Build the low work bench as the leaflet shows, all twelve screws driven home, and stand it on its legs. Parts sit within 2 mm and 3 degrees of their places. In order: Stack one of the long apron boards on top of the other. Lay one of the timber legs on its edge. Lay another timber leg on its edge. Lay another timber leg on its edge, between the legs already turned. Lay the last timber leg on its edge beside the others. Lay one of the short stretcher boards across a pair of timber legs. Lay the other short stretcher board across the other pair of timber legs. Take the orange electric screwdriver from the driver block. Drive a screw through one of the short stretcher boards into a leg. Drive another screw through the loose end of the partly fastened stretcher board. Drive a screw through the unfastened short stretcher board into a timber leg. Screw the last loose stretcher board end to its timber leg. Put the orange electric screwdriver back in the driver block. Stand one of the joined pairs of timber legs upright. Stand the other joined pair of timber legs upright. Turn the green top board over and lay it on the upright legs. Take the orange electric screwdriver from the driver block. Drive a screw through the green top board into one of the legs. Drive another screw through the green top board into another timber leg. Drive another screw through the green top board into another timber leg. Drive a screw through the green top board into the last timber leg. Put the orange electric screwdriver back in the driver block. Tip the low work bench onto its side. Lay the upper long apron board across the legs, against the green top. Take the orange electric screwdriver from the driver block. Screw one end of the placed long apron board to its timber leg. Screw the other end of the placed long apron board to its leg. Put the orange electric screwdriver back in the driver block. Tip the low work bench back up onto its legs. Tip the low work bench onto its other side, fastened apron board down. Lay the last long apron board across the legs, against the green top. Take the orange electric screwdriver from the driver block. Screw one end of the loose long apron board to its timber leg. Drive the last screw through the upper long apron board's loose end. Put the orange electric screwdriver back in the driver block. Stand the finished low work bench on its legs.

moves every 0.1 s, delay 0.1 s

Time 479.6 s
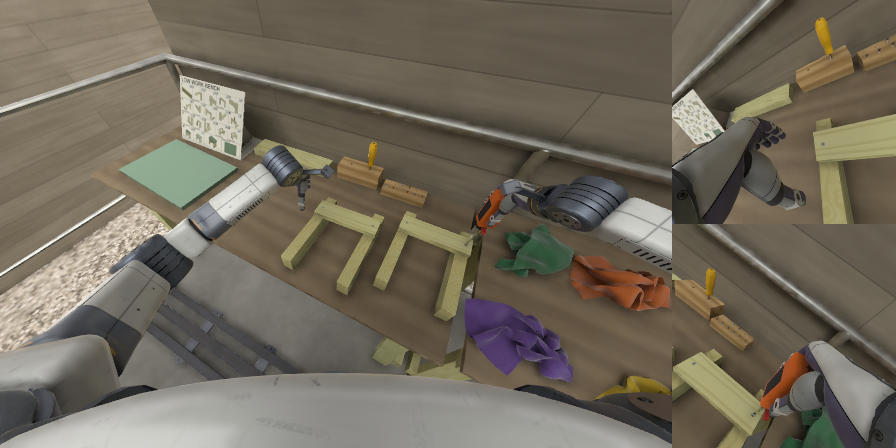C551 R600608347491598518528485595039t510514628i521569629m503567624r490542558l478541553e640556244 L473627380499600500498500400083t515502624i521404625m504404625r488404622l473405607e413595300 E500552

R502517500
R502517500
R502517501
hold
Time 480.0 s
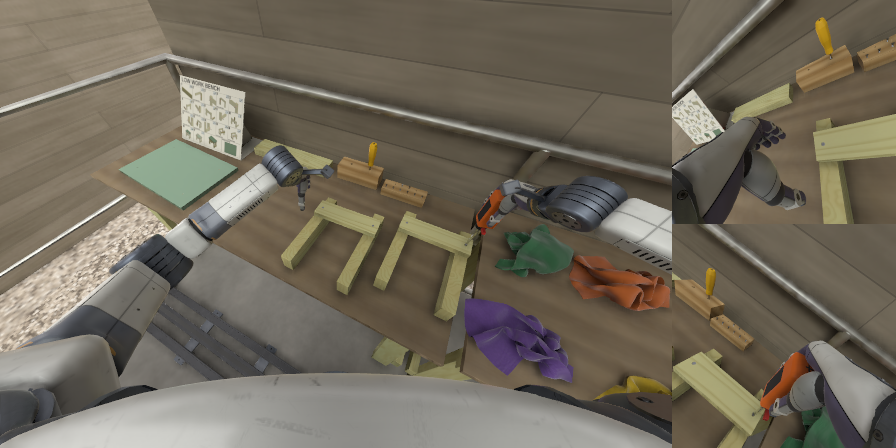C551 R600608347491598518528485595039t510514628i521569629m503567624r490542558l478541553e640556244 L473627380499600500498500400083t515502624i521404625m504404625r488404622l473405607e413595300 E500552

hold
R502517500
hold
hold
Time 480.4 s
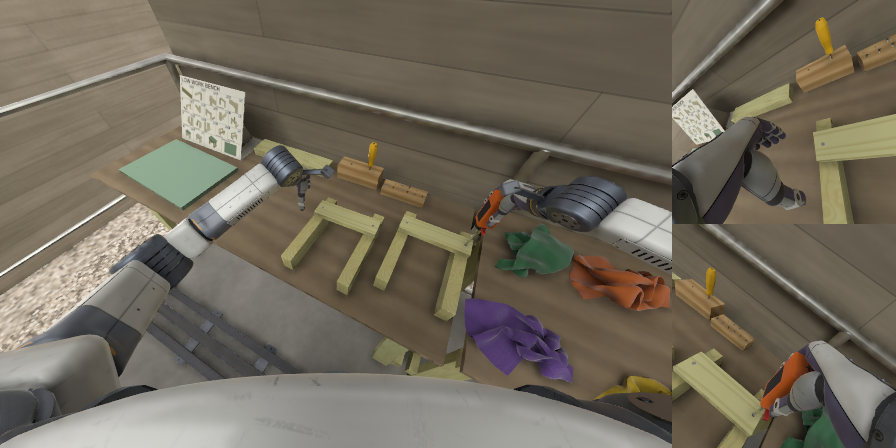C551 R600608347491598518528485595039t509514628i521569629m503567624r490542558l478541553e640556244 L473627380499600500498500400083t515502624i521404625m504404625r488404622l473405607e413595300 E500552

R502517500
hold
R502518500
R502518500
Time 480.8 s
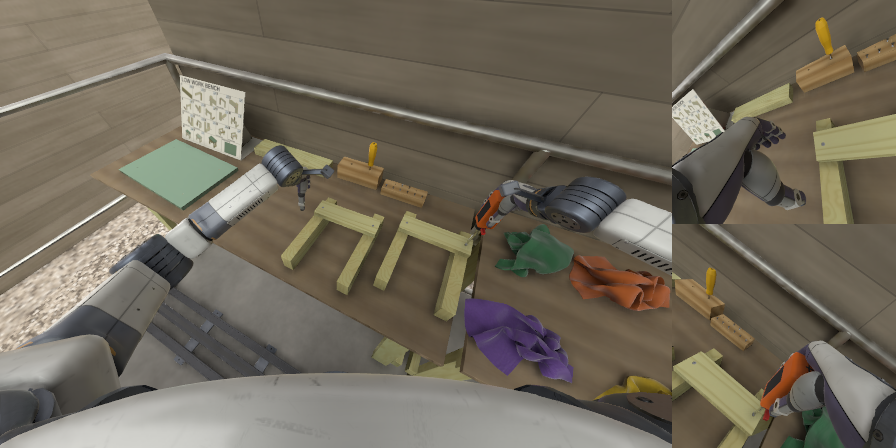C551 R600609347491598518528485595039t509514628i521569629m503567624r490542558l478541553e640556244 L473627380499600500498500400083t515502624i521404625m504404625r488404622l473405607e413595300 E500552

R502519500
hold
hold
hold
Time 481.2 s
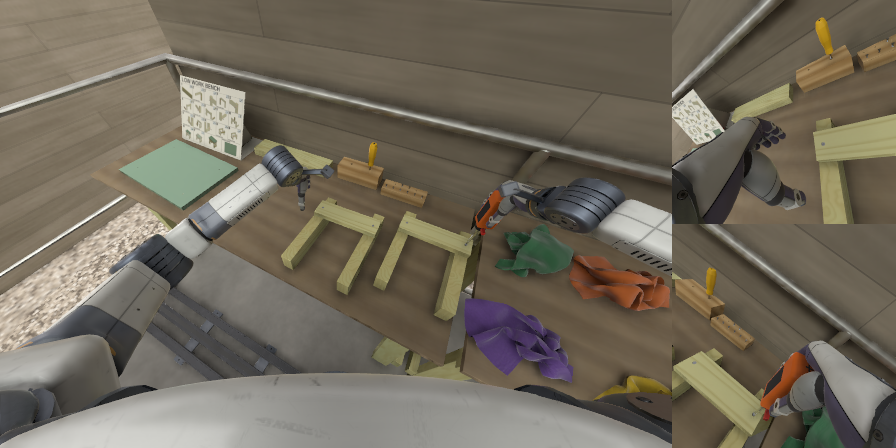C551 R600609347492598518528485595039t509514628i521569629m503567624r490542558l478541553e640556244 L473627380499600500498500400083t515502624i521404625m504404625r488404622l473405607e413595300 E500552

R502519500
hold
hold
hold
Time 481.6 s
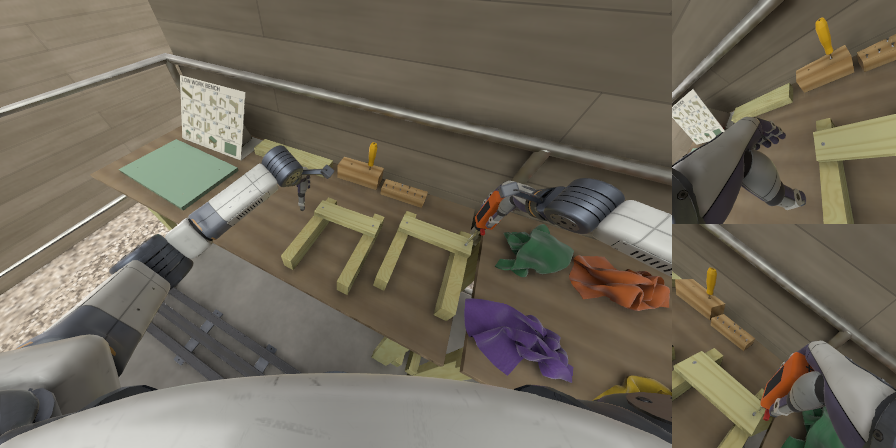C551 R600609347492598518528485595039t509514628i521569629m503567624r490542558l478541553e640556244 L473627380499600500498500400083t515502624i521404625m504404625r488404622l473405607e413595300 E500552

R502519500
R502519501
hold
R503519501
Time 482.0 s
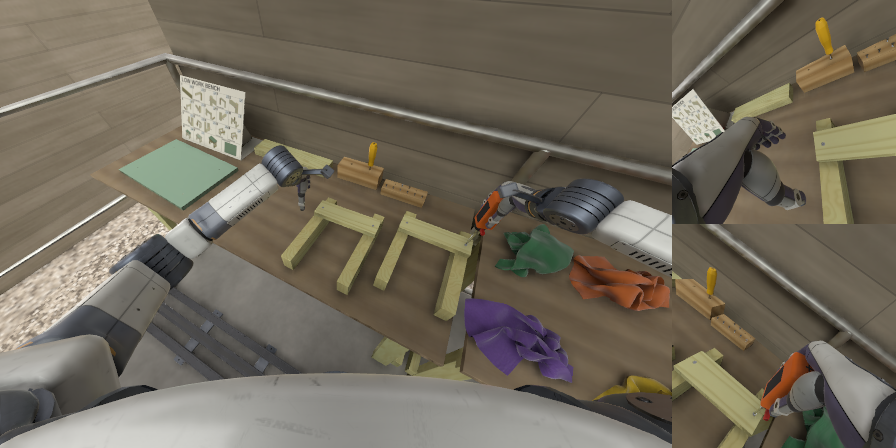C551 R600609348492598518528485595039t509514627i521569629m503567624r490542558l478541553e640556244 L473627380499600500498500400083t515502624i521404625m504404625r488404622l473405607e413595300 E500552

hold
hold
R502520500
R502521500
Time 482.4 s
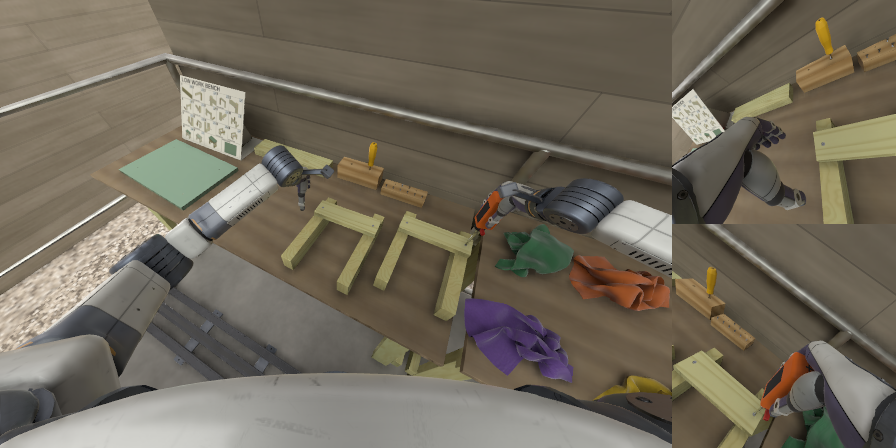C551 R600610348491598518528485595039t509514627i521569629m503567624r490542558l478541553e640556244 L473627380499600500498500400083t515502624i521404625m504404625r488404622l473405607e413595300 E500552

hold
R503521501
hold
hold
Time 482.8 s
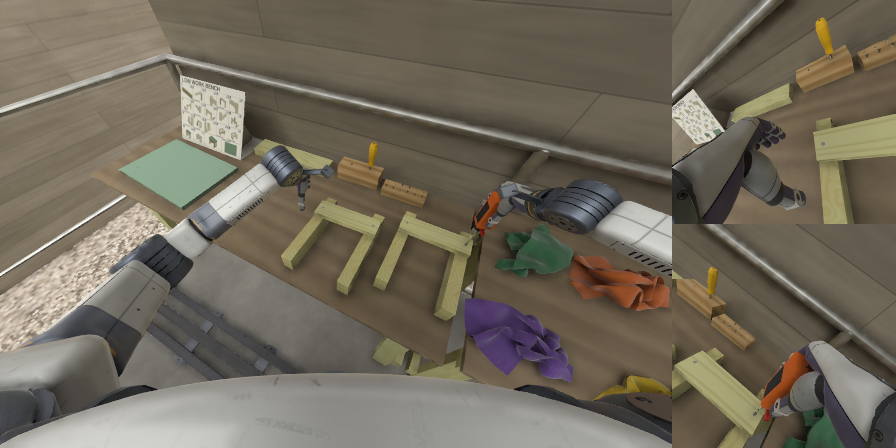C551 R600610348492598518527485595039t509514627i521569629m503567624r489542558l478541553e641556244 L473626380499600500498500400083t515502624i521404625m504404625r488404622l473405607e413595300 E500552

hold
R503515500
R503509500
R503503500
R502498500
R501495499
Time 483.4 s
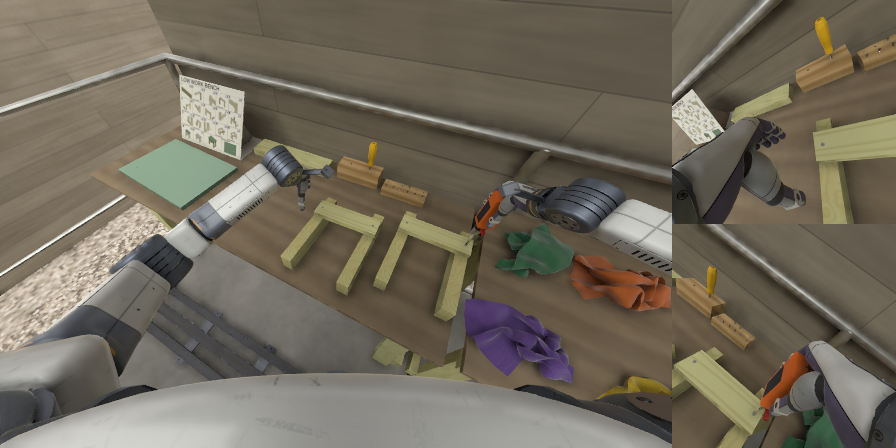C552 R600609347491598517528486595039t509514628i521569629m503567624r489542558l478541553e640555243 L473627380499600500498500400083t515502624i521404625m504404625r488404622l473405607e412595299 E500552

R500492499
R500488500
R499483500500501500500
R498473501500501501500
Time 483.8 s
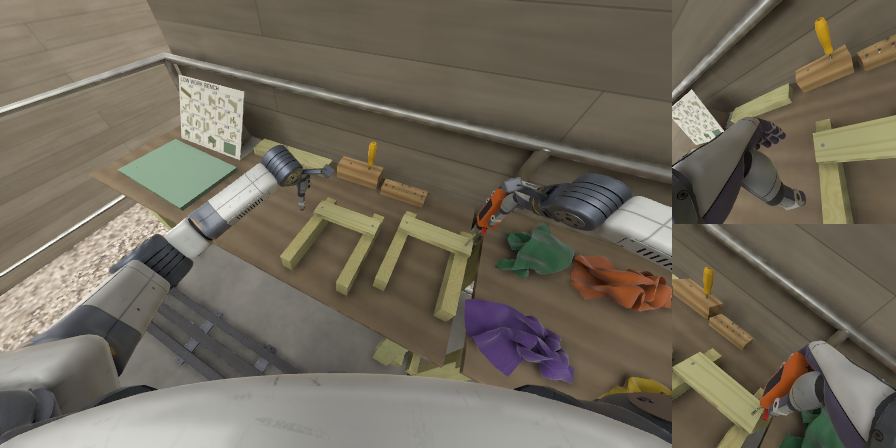C552 R600607346491598517530486594039t510514628i520569629m503567624r490542558l478541553e640555243 L473627380499600500498499400083t515502624i521404625m504404625r488404622l473405607e412595299 E500552

R497462500
R497451501500500501500
R498445501
R500447501
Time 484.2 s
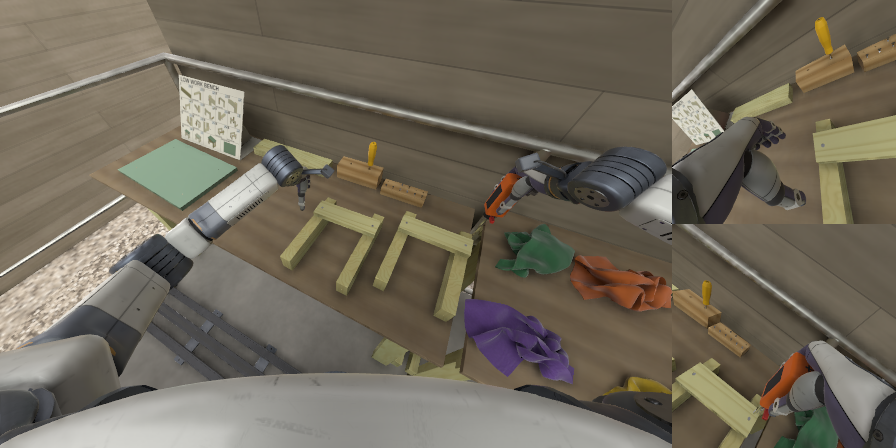C552 R599596347490598517531487594039t510514628i520569629m503567624r490542558l478541553e640553243 L473627380499600499498499400083t515502624i521404625m504404625r488404622l473405607e412595298 E500552

R501456500
R501468500
R501479499e500499505
R500489499e501497500
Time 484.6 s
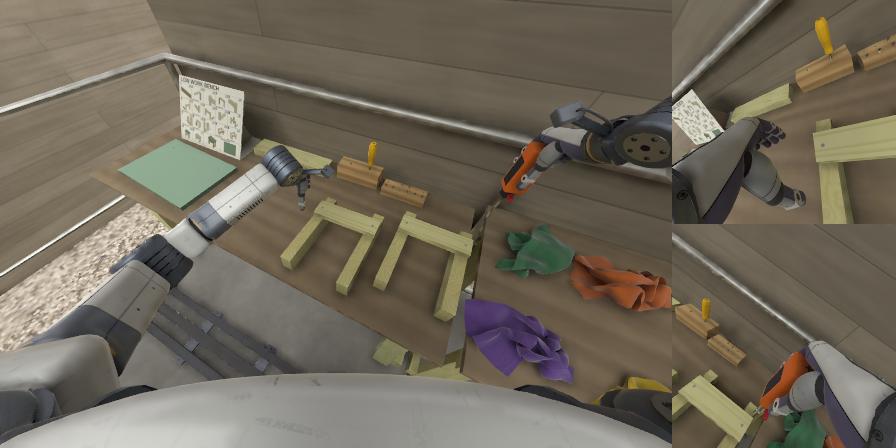C552 R599575347490598517531487594039t510514628i520569629m503567624r490542558l478541553e639555246 L473627380499600499498499400083t515502624i521404625m504404625r488404622l473405607e412595299 E500552

Re500498501
hold
hold
hold
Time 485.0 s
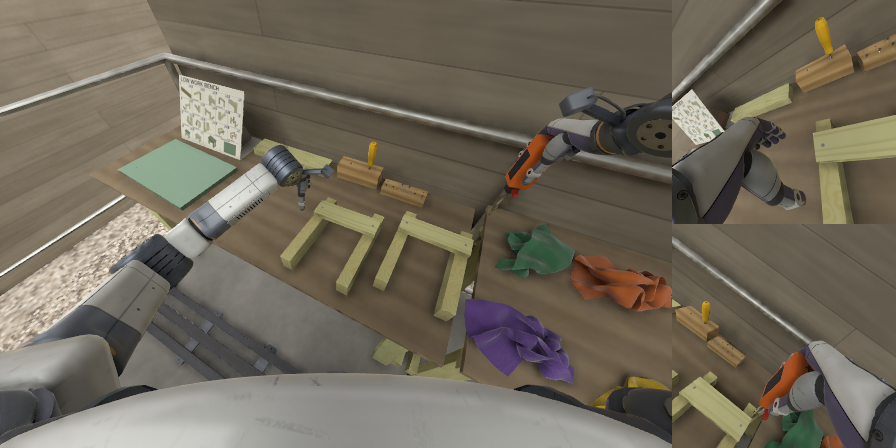C552 R599572347490598517531487594039t510514628i520569629m503567624r490542558l478541553e639554247 L473627380499600499498499400083t515502624i521404625m504404625r488404622l473405607e412595299 E500552

hold
B500501501
B503507509
B509517523
B517529540
